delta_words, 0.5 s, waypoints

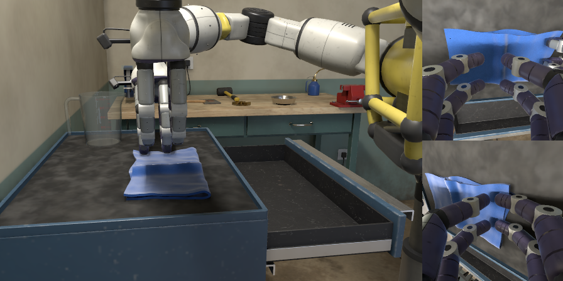R -143 247 958, 10 82 -57, -12 58 81, 7, tips 29 -16 234, 29 17 234, -29 17 235, -29 -17 234. L -100 171 776, -2 99 13, -15 -13 98, 30, tips 29 28 234, 29 -28 235, -29 -28 234, -29 28 235. Camera 1242, 0 24 97, 100 0 0

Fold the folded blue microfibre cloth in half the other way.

R right 30 up 34 away 4 tipright 1 open 3t501499500i500502501m500502500r500500500 L right 2 up 2 away 3 tipnear 1 close 7t500495500i500506500m500505500r500495500
